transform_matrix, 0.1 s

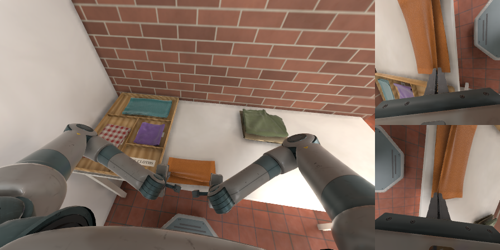R 367 -85 834, 46 0 -89, 89 -1 46, 3. L 381 155 833, 48 0 -88, -88 0 -48, 3. Base. Head 8 50. Camera 131 11 1577, 63 9 -77, 14 -99 0
right matrix: 0.005 0.887 0.462 0.367 1.000 -0.005 -0.001 -0.085 0.001 0.462 -0.887 0.834; gripper: 0.003
left matrix: -0.005 -0.875 0.484 0.381 -1.000 0.004 -0.003 0.155 0.000 -0.484 -0.875 0.833; gripper: 0.003
base: 0.000 0.000 0.000
head: 0.138 0.872

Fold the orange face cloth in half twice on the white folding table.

right matrix: 0.005 0.883 0.469 0.364 1.000 -0.005 0.000 -0.086 0.002 0.469 -0.883 0.835; gripper: 0.017
left matrix: -0.005 -0.876 0.483 0.377 -1.000 0.004 -0.003 0.156 0.001 -0.483 -0.876 0.835; gripper: 0.018
